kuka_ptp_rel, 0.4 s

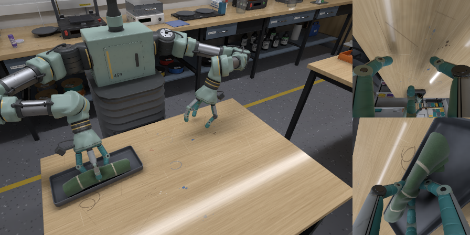R joints 92 58 -102 138 -160 92 58, 474 -242 30, 58 2 -81, -81 -2 -58, 28, tips 0 -21 147, 19 12 146, -20 12 147. L joints 67 60 -60 128 -115 97 69, 392 191 44, 4 -42 -91, 83 52 -20, 89, tips 0 53 146, 46 -26 147, -45 -26 146. Torso joints 287. Base. Camera 1013 -231 628, -70 37 -61, 47 88 0

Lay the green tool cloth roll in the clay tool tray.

R: PTP_REL {A1 -0.48, A2 0.15, A3 0.08, A4 -0.32, A5 0.43, A6 -0.68, A7 -0.10}
R: GRIP(26.2)
